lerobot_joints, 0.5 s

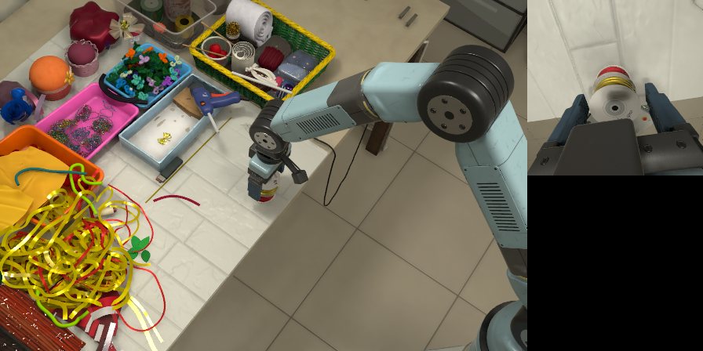R joints -39 39 9 105 -9 37 7, 613 456 57, 0 0 -100, 71 -70 0, 82. Camera -141 677 1450, 48 -13 -87, -15 -99 7
{"j1.pos": -38.7, "j2.pos": 39.0, "j3.pos": 8.6, "j4.pos": 104.9, "j5.pos": -9.0, "j6.pos": 36.6, "j7.pos": 7.3, "grip.pos": 87}

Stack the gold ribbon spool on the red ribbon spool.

{"j1.pos": -37.9, "j2.pos": 33.9, "j3.pos": 9.8, "j4.pos": 103.8, "j5.pos": -7.9, "j6.pos": 42.8, "j7.pos": 6.4, "grip.pos": 87}
